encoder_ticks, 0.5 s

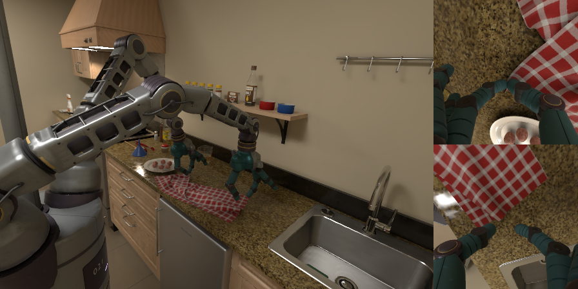R joints -43 71 -7 55 -10 65 18, 704 361 109, 4 2 -100, 89 45 5, 42, tips 0 -37 231, 37 164 207, 0 33 234, -37 164 207. L joints 54 17 -4 119 -26 11 9, 386 743 42, 22 22 -95, -67 -67 -31, 0, tips 0 17 232, 37 -124 232, 0 -9 235, -37 -124 232. Torso joints 143. Camera 541 -620 669, 2 95 -31, 100 0 7
1563,2858,1969,2669,1930,2786,2248,42,0,-37,231,37,164,207,0,33,234,-37,164,207,2666,2237,2004,3402,1757,2168,2146,0,0,17,232,37,-124,232,0,-9,235,-37,-124,232,143

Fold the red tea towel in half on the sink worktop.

1553,2809,1965,2782,1916,2686,2246,42,0,-37,231,37,164,207,0,34,234,-37,164,207,2666,2236,2003,3404,1757,2167,2146,0,0,5,227,37,-124,232,0,10,227,-37,-124,232,143
